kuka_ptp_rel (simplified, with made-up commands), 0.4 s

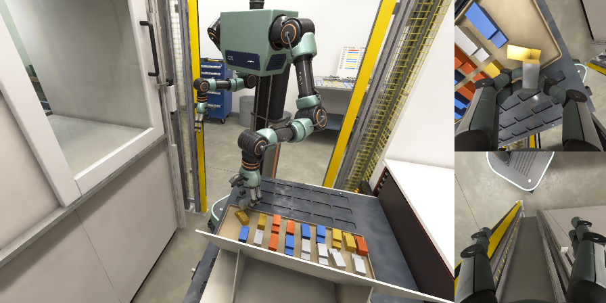R joints -40 -8 137 -6 -96 -37, 206 -222 115, 0 0 -100, 85 52 0, 126, tips 0 -75 146, 12 74 147, -12 74 147. L joints -1 27 96 27 -94 88, 413 379 84, 0 0 -100, -8 -100 0, 20, tips 0 19 145, 12 -18 146, -12 -18 146. Torso joints 846. Base. Camera 833 766 620, -55 -66 -51, -78 63 2

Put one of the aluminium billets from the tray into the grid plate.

R: PTP_REL {A1 0.05, A2 -0.01, A3 -0.03, A4 -0.01, A5 -0.03, A6 0.00}
L: PTP_REL {A1 -19.48, A2 5.90, A3 17.41, A4 3.08, A5 4.93, A6 -24.50}
L: GRIP(5.1)
L: SET_thumb({thumb_x 0.0, thumb_y 1.2, thumb_z 0.9})
